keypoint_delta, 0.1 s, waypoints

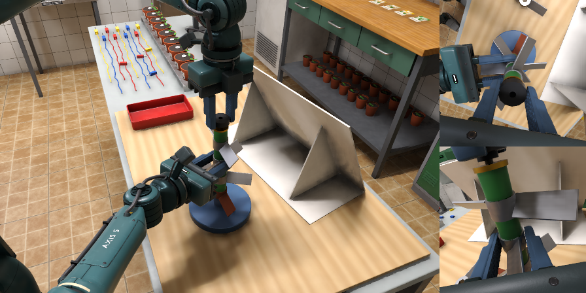R 1 486 548, 62 17 76, 78 0 -63, 33. L 3 380 552, 0 100 0, 83 1 56, 34. Camera 656, 0 63 77, 100 0 0

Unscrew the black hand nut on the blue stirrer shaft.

R500501500526499479475499520 L501499499472499482529500519
